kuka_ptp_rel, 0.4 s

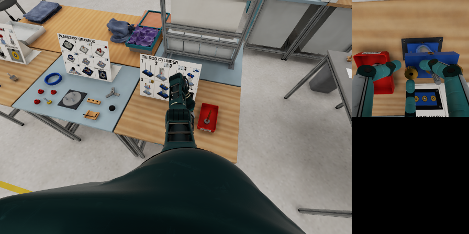R joints -13 44 39 -28 -112 -47, 546 56 959, 0 0 -100, 57 82 0, 42, tips 0 -29 152, 25 15 153, -25 15 152. Torso joints 842. Base. Camera 95 14 1720, 48 11 -87, 21 -98 0

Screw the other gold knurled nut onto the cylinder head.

PTP_REL {A1 -2.20, A2 -9.15, A3 18.26, A4 -10.12, A5 8.73, A6 -30.07}
GRIP(41.7)
